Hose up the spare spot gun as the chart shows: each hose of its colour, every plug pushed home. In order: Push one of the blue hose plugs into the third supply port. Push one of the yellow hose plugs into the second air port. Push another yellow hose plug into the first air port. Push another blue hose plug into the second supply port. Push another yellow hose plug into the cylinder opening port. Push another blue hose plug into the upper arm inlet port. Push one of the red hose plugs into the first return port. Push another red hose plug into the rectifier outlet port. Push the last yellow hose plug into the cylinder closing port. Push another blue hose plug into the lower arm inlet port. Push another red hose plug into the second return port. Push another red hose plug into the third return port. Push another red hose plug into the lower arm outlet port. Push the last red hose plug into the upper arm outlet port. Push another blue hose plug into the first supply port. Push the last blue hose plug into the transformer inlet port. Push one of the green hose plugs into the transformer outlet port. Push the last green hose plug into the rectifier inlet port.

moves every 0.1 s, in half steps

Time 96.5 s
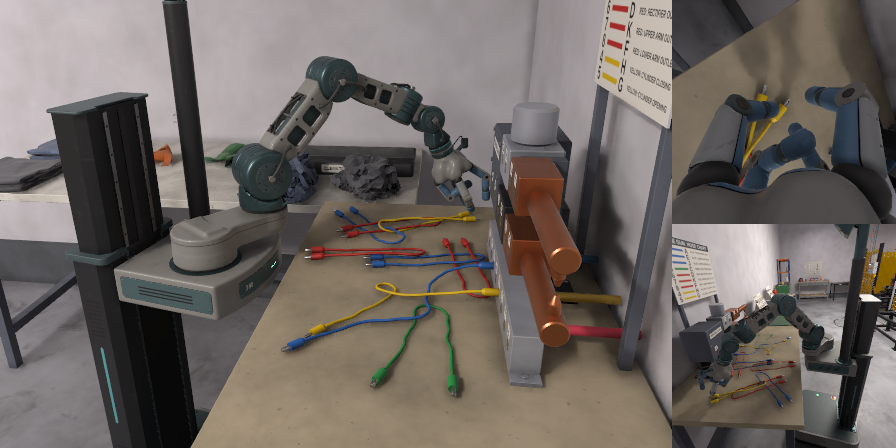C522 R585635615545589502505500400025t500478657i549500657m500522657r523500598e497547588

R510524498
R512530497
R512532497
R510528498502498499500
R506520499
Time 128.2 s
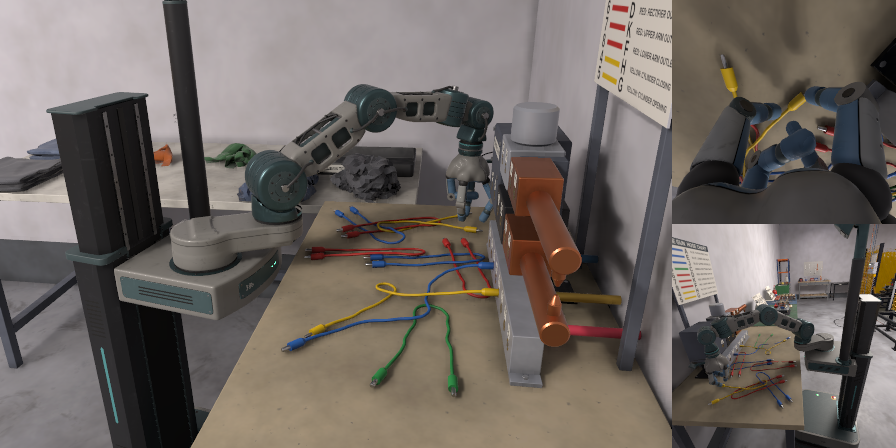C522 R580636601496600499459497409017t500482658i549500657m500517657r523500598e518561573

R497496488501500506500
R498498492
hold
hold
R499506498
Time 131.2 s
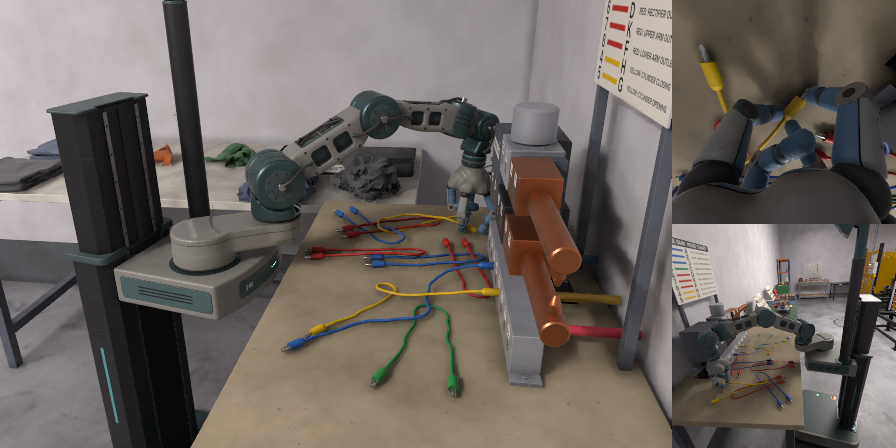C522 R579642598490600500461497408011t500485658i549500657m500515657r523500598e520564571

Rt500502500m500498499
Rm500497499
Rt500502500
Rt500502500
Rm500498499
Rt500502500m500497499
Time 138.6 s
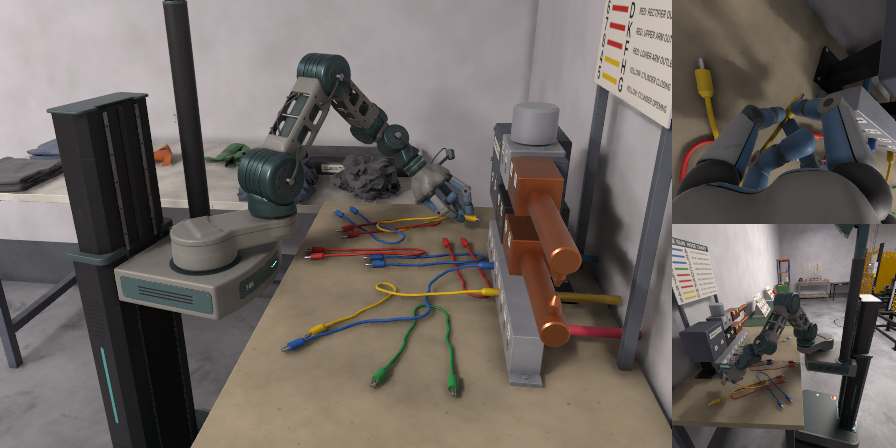C522 R577635598565571473462500408000t500490660i525500658m500509657r523500598e491544589

R469448466508496518500
R455454450510494526500
R446460441511494528500
R442466437509494524500
R441472435506494517500
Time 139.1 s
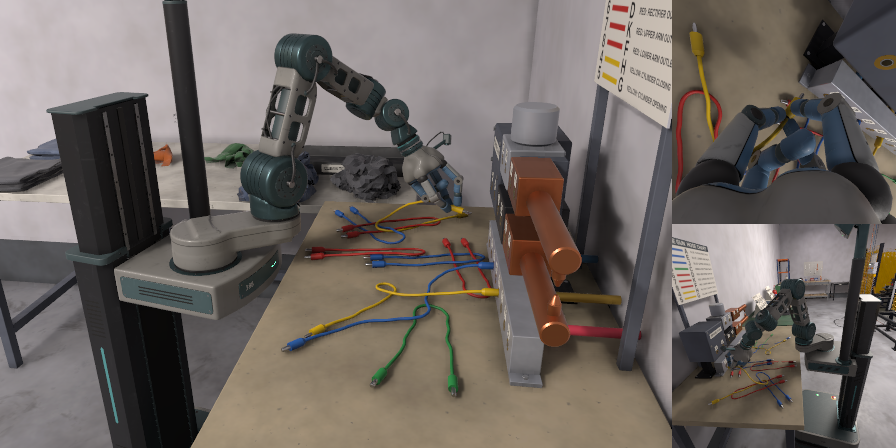C522 R564624586551584483467501406000t500490660i525500658m500510657r523500598e480532567

R440476433502494510500
R441478430500494504500
R441480430
R441480430499496503500
R441480430499494503500
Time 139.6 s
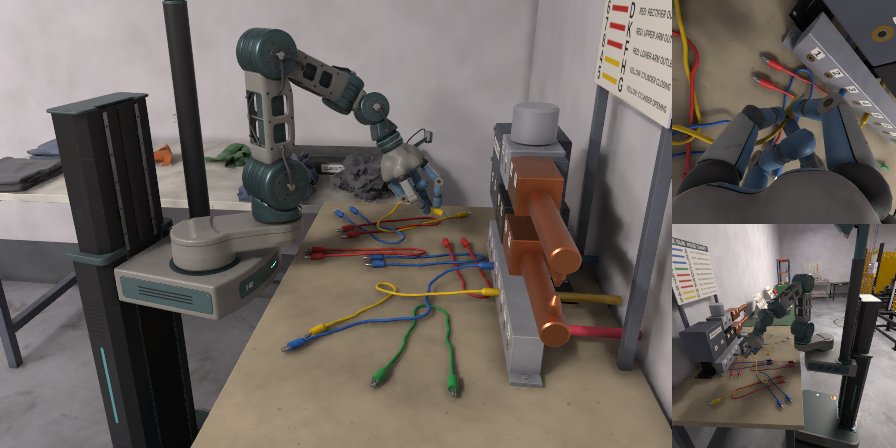C522 R549618568549586486471501404000t500490660i525500658m500510657r523500598e463528548

R446482430
R460490443500496500500
R478496457e471510456
R488500464499498503500e490506456
R489500463499498503500e508502437
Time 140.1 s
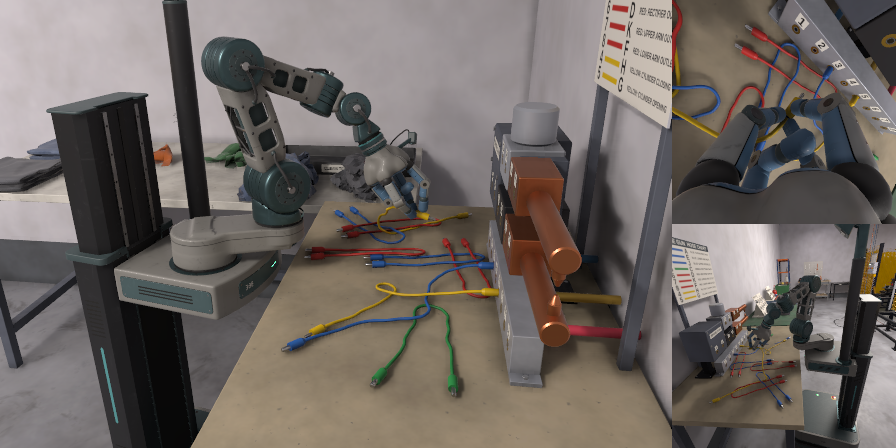C522 R540616554549586488475500403000t500490660i525500658m500510657r523500598e450531533

R492504451e514500421
R500512429500496500500e509496425
R508518417e503492439
R512522413501494502500e501488451
R515524414e503490459
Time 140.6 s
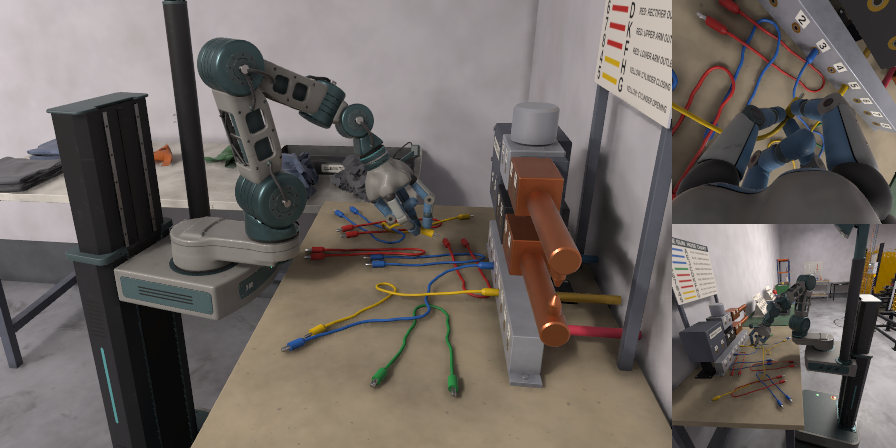C522 R540619536549586489478500402000t500490660i525500658m500510657r523500598e452530515

R515524414500496500500e503490463
R518524430499494489500e504494471
R521526450496494478500e510494484
R527530477495498469500e530498497
R534532497495498465500e551504516
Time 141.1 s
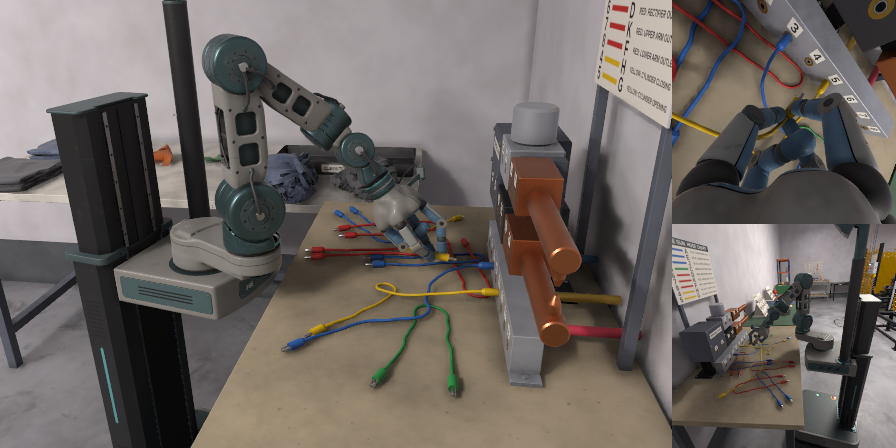C522 R546626521560579489482500402000t500490660i525500658m500510657r523500598e456528510

R540534506495498469500e563512530
R542534505497498479500e562518533
R544532499499498489500e557524527
R545528497e546526514
R535522495499500498500e536518510
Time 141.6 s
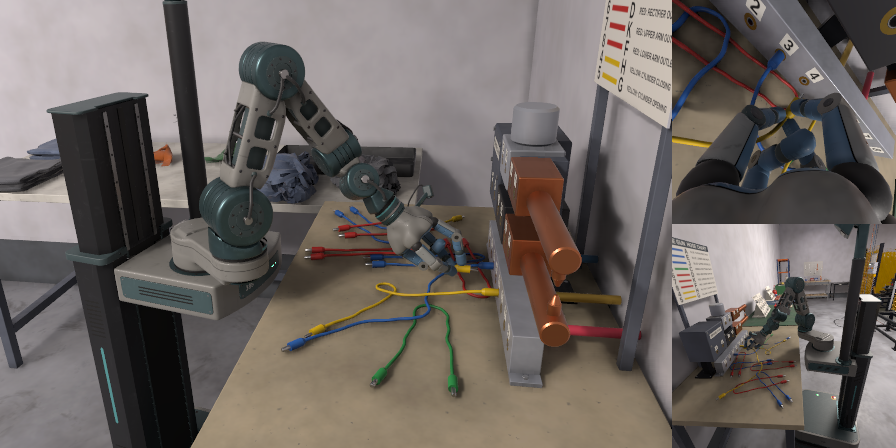C522 R557635521572569488483500401000t500490659i525500658m500510657r523500598e471533516

R522514496
R513508500
R506502499
hold
hold
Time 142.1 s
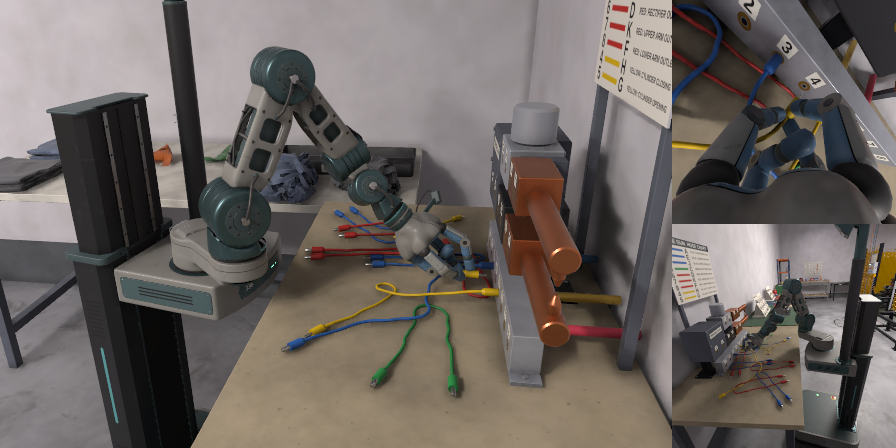C522 R561637520572568488483500401000t500490659i525500658m500510657r523500598e475534518

hold
R506498499501496502500
R511496499502492504500
R513496499501490506500
R513494499501490506500
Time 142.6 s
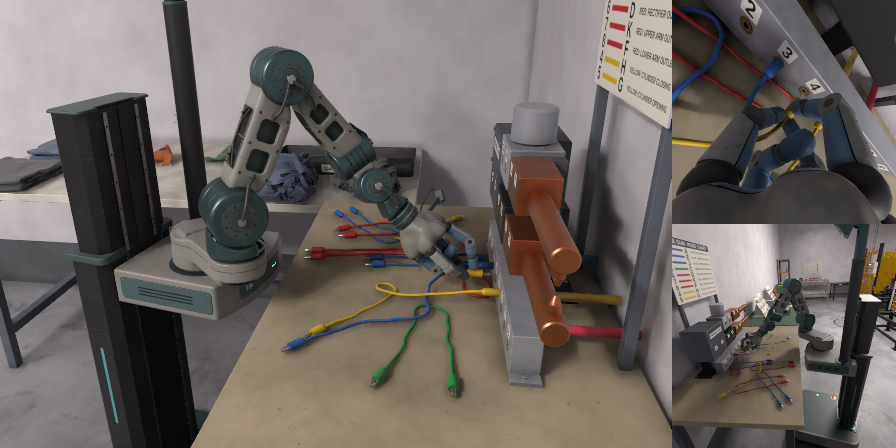C522 R563636520570570492489500401000t500490659i525500658m500510657r523500598e475534515

R509496500
hold
R500500500
hold
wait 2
R503506496
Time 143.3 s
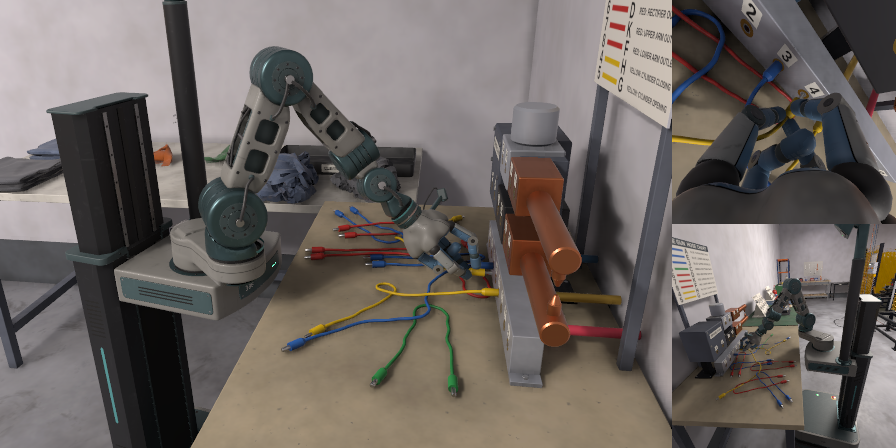C522 R564636520570571493490500401000t500490660i525500658m500510657r523500598e474534514

R506512493
R507514492
R506510493
R505506496
R505504497
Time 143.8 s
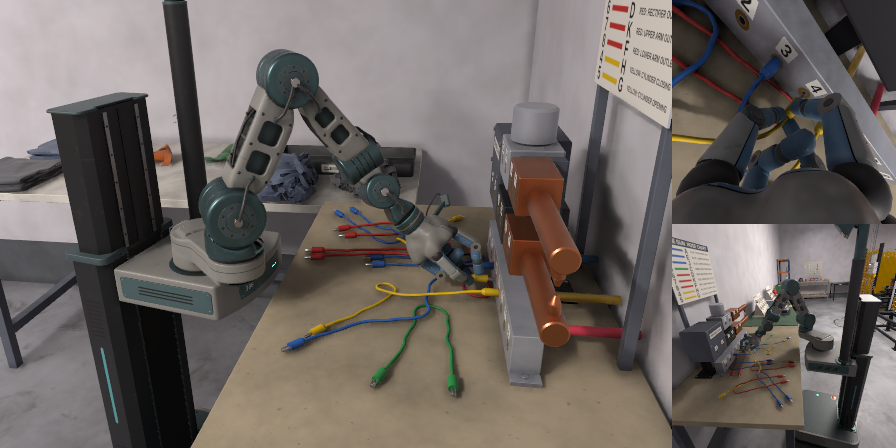C522 R565639519570571493490500401000t500490660i525500658m500509657r523500598e477535514

R506500499
R506496499t500500497m500493496
Rt500499496m500488492
Rt500497497m500484490
Rt500504494m500484490
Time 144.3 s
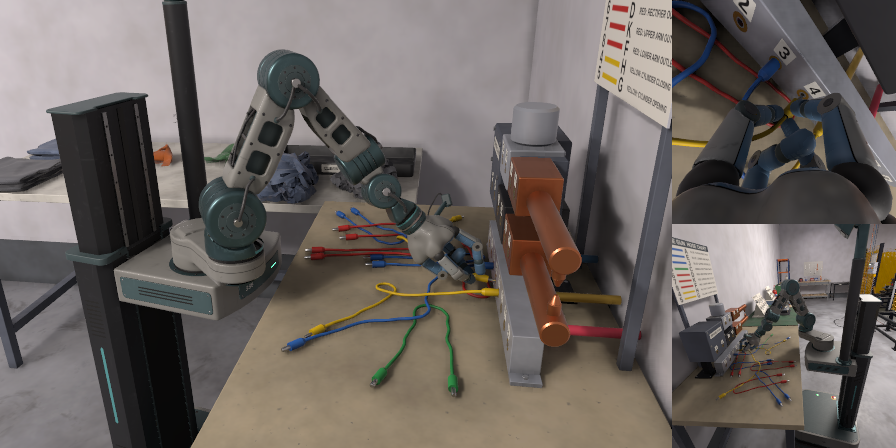C522 R566639519570571493490500401002t500485658i525500657m500506654r523500598e478536514

Rt500510494m500485490
Rt500517493m500485490
hold
R496500502
R492500502t500508499m500498499
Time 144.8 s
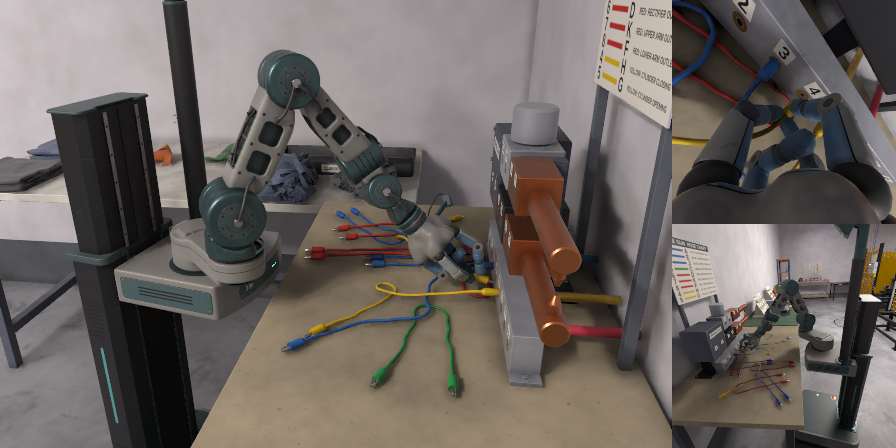C522 R566639519570571493490500401000t500486658i525500657m500505654r523500598e478536514

R489500501t500512498m500496498
R489500501t500514497m500494497
R491500500t500517494m500489494
Rt500518491i494500498m500485491
R498500501t500516489i494500497m500484490
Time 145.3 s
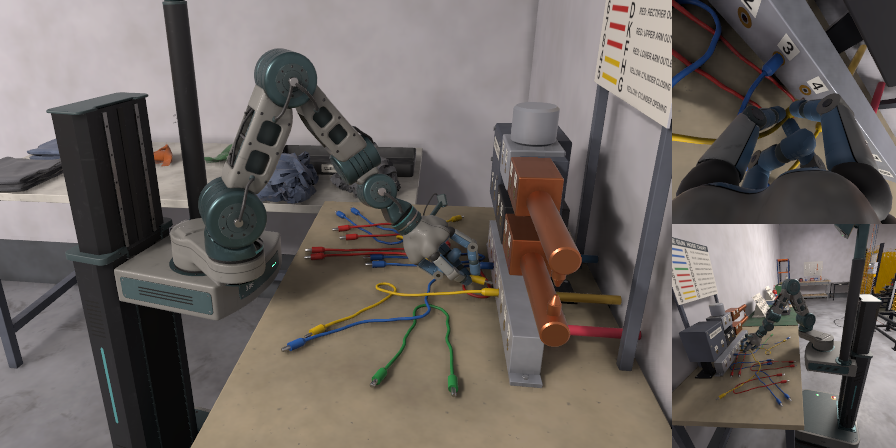C522 R564639519570571493490500401000t500490660i523500657m500509657r523500598e476535514

hold
hold
Rt500501498m500494497
R502498499499496498500t500501497m500490495
R504496498499488494500t500503495m500486493
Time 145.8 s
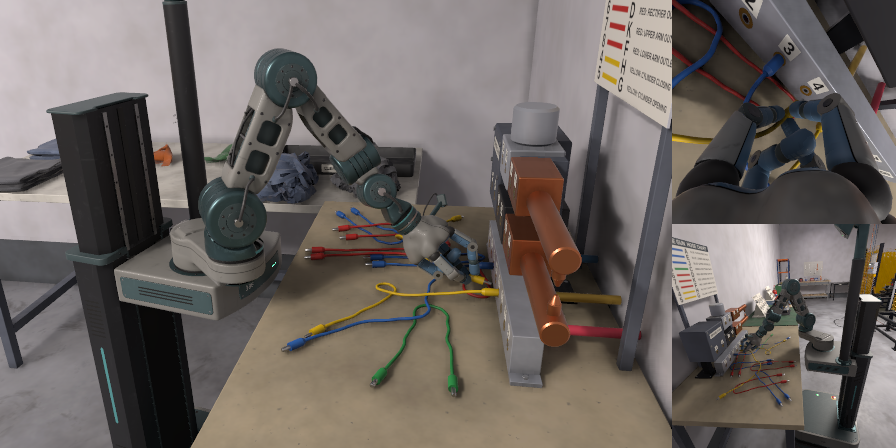C522 R564639519570571494491500400002t500487659i523500656m500508655r523500598e476535514

R502494495500482491500t500507493m500485492
R502494495500480491500t500511492m500485490
R503494496500484491500t500517492m500485490
hold
hold
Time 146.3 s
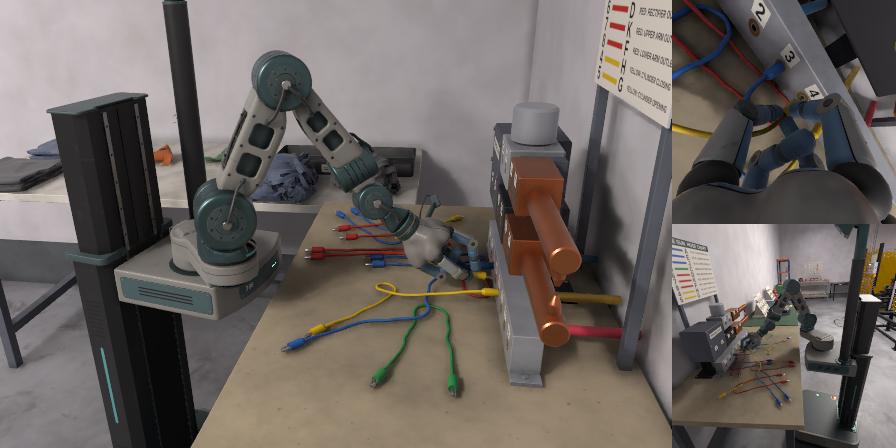C522 R565637518576565503504500400000t500486658i522500656m500505654r523500598e475535509

hold
hold
hold
hold
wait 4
R502498499500498500500
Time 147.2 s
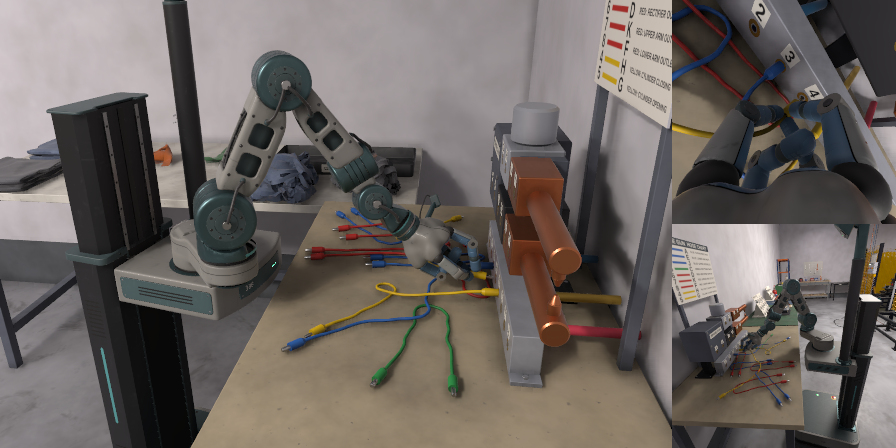C522 R565637519576565503504500400000t500486658i522500656m500505655r523500598e475535509

R503500496
R506504495
R507506497
R506504499
R504500500
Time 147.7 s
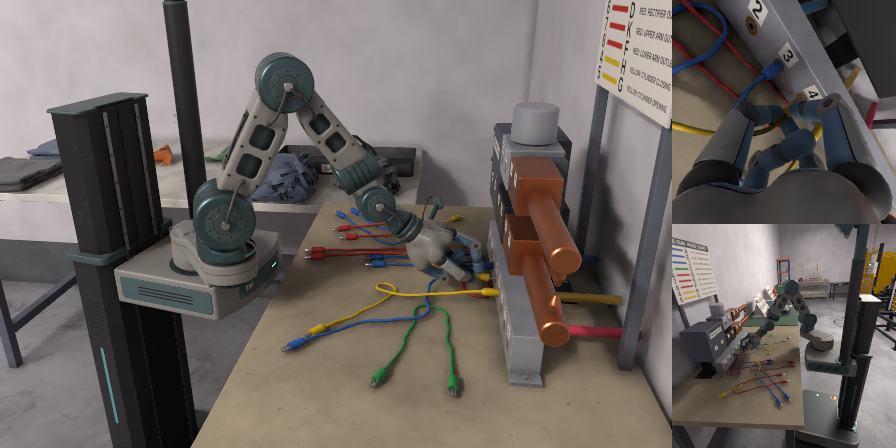C522 R566638518576565504505500400000t500486658i522500656m500505655r523500598e476536509

R504498500
hold
hold
hold
R503504496500496496500
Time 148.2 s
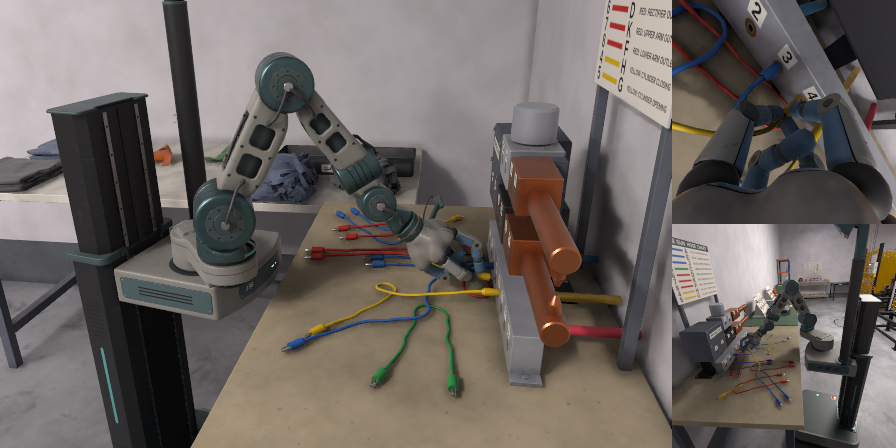C522 R566638518576565504505500400000t500486658i522500656m500505655r523500598e476536509

R506506495498492492500
R513506494498494492500t500507499m500497498
R520502495499496494500t500510498m500495496
R528500494t500514497m500493495
R531498495t500517494m500490493
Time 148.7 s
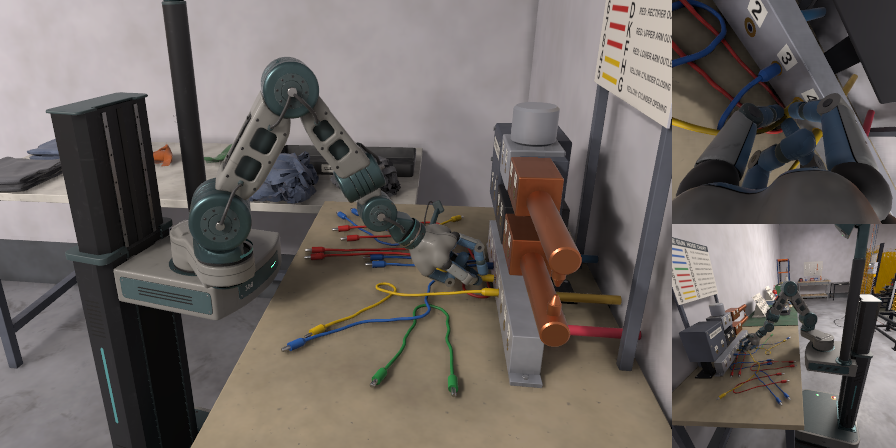C522 R568639517578562507510499400002t500487660i521500655m500507655r523500598e479538507

R531496495t500520490m500487491
R531498495t500521487m500484490
Rt500503496m500495498
Rt500502495m500491497
R525494497m500490497
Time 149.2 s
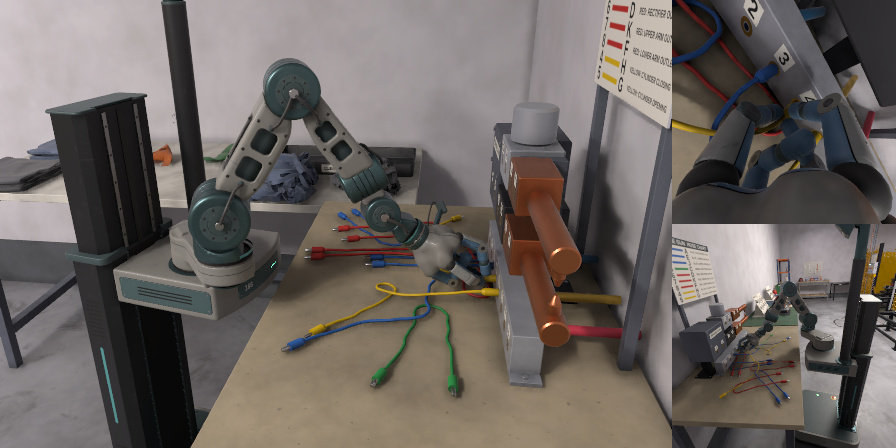C522 R570639516578562507510499401002t500485659i521500655m500505654r523500598e480539507

Rt500508492m500490497
Rt500516490m500490496
R519494502t500523489
R515494504
R508494503
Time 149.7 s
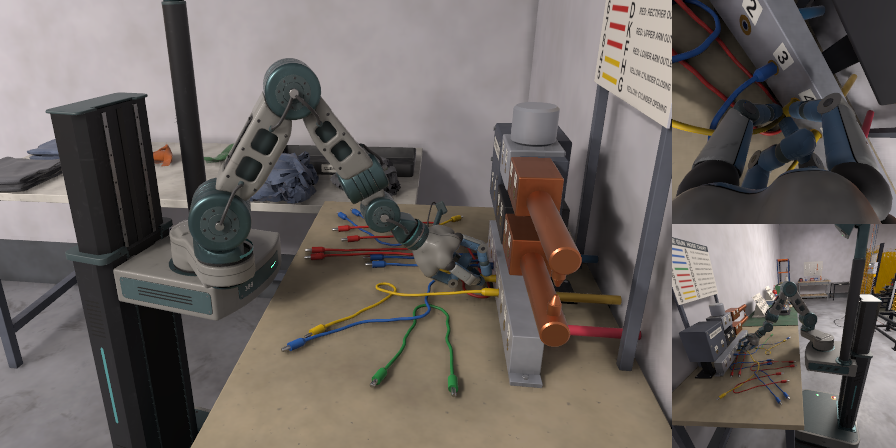C522 R570639516578562507510499401001t500484659i522500656m500504654r523500598e480539507

R500496504
R495496504t500509497m500499497
R491496504t500514495m500500498
R490498502t500518493m500500498
R492498502t500520491m500495496
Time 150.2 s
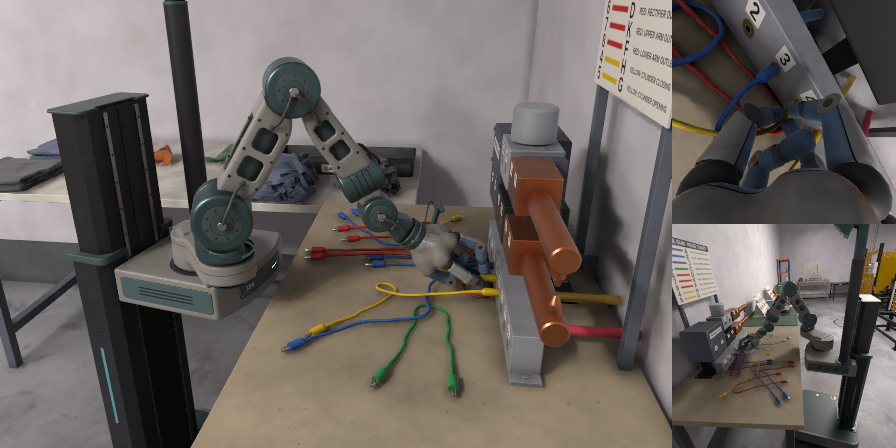C522 R569639517579561507510499400001t500490659i522500656m500509656r523500598e479538507

Rt500520488m500490493
Rt500519487m500484490
hold
hold
Rt500488500i508500500m500508500
Rt500489499i507500499
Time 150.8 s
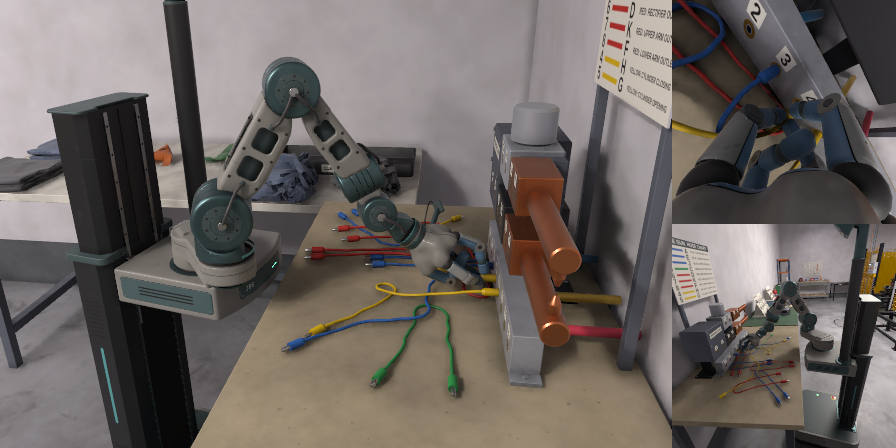C522 R569639517579561507510499400000t500492658i522500656m500509655r523500598e479538507

Rt500489499i507500499
Rt500490500i506500500m500507500
Rt500496500i502500501m500508501
Ri499500502m500505502
Rt500501500i498500502
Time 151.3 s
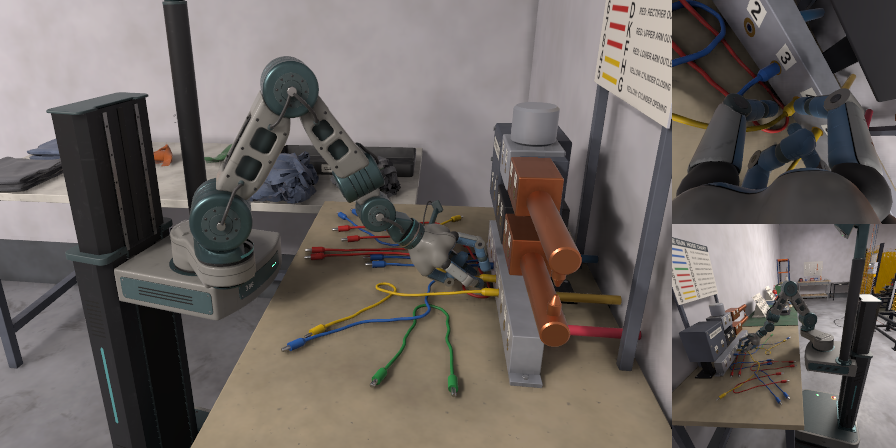C522 R568639517579561507510499400026t500477657i530500656m500521655r523500598e478538507

Rm500501502
hold
hold
hold
R493496499
R486490498
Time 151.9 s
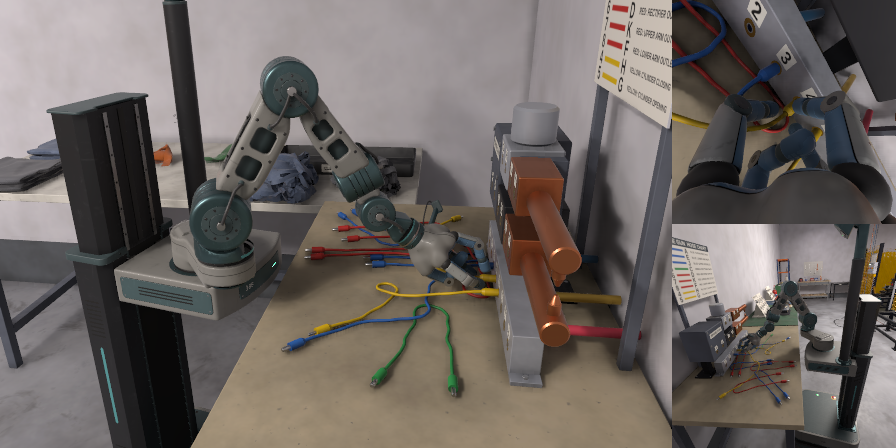C522 R568638517579561507510499400026t500477657i529500657m500522657r523500598e478538507

R475480498
R468474502500502504500
R468472513500506513500
R477476526498508525500
R488482541497514541500
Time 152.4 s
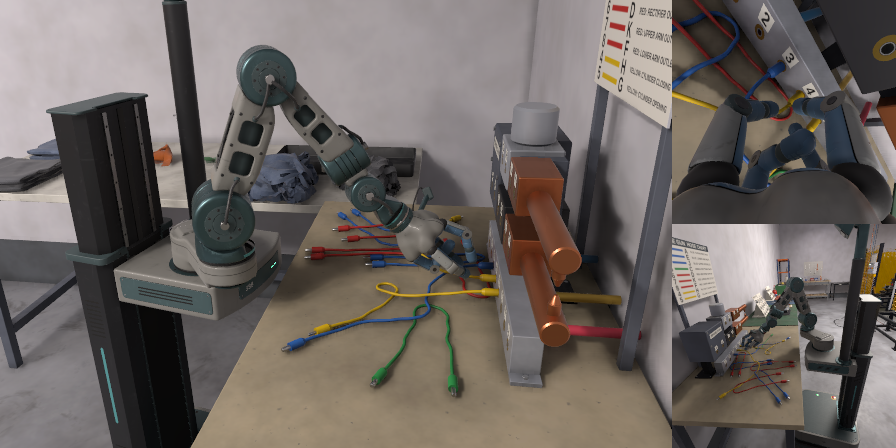C522 R560633519573568504506499400026t500477657i529500657m500522657r523500598e468532508

R498488552498518554500
R505492559501520559500
R508494560502520561500
R507494558505520557500
R507494552507518552500
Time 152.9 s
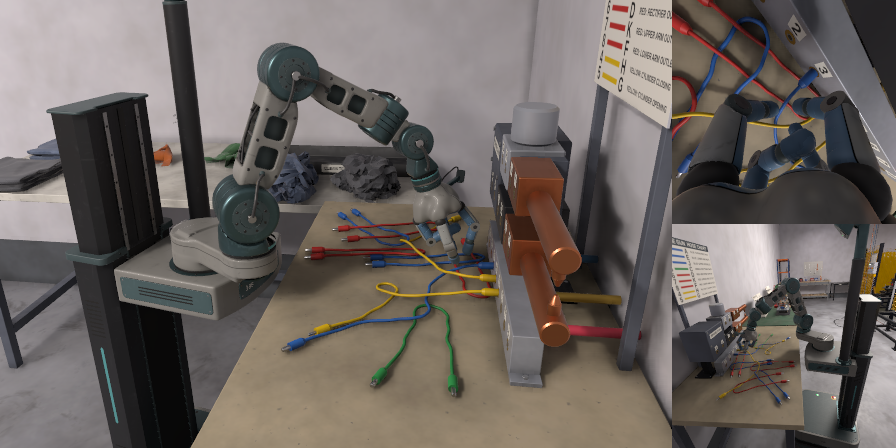C522 R560631532536593497492500400026t500477657i529500657m500522657r523500598e479533518

R506496537505512540500
R504500522503508525500
R501500511501504513500
hold
R500500500
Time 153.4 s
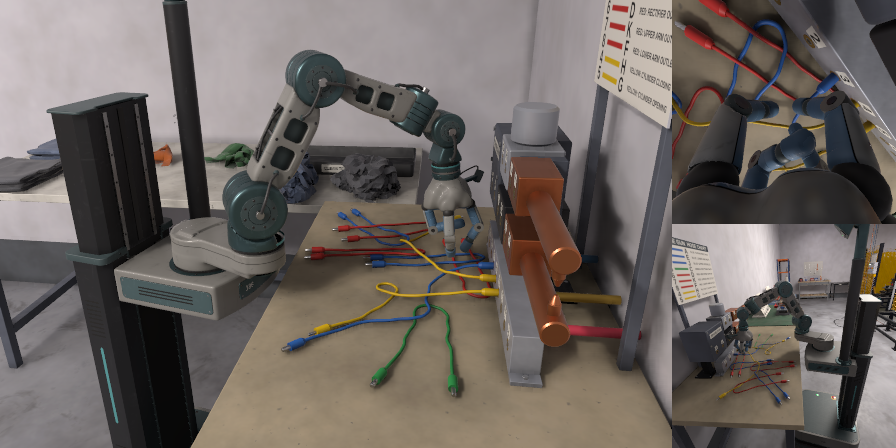C522 R560631539510599498483500401026t500477657i529500657m500522657r523500598e489537522

hold
hold
Rt500511500i493500501m500492500
hold
Ri492500501
Ri492500501m500494500
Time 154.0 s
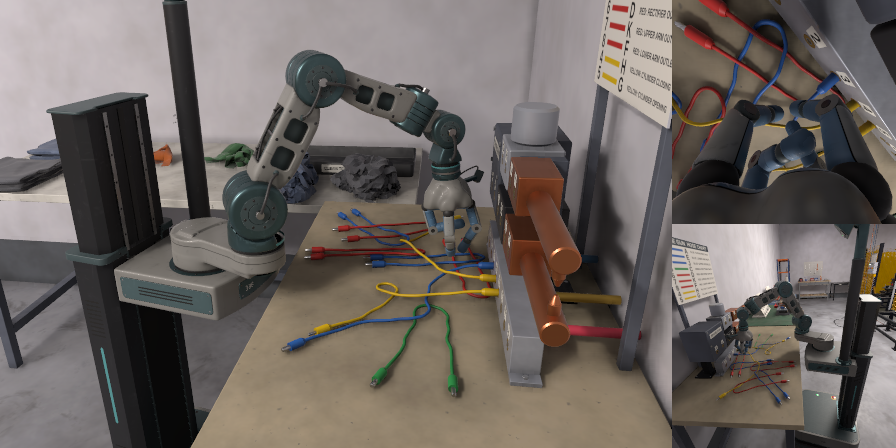C522 R560631539510599498483500401010t500487657i523500658m500516657r523500598e489537522

Ri492500500
Ri491500499
hold
hold
hold
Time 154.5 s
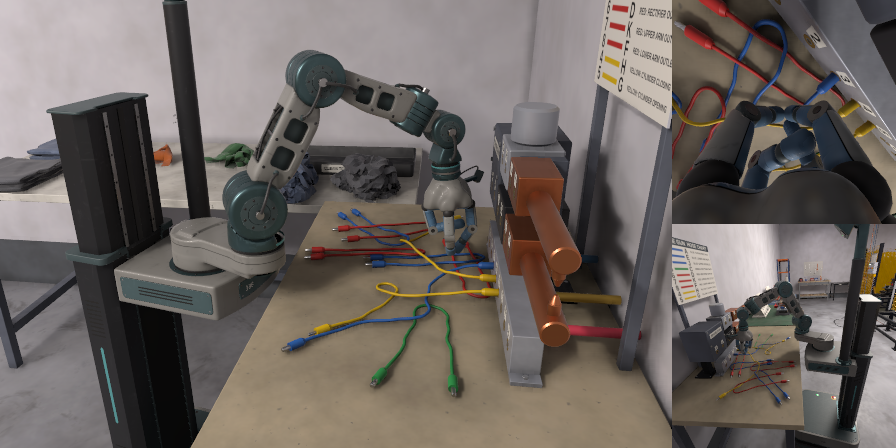C522 R560631539510599498483500401005t500488657i513500658m500512658r523500598e489537522

R500506500
R500514500
R500524500
R500532500
R500536500
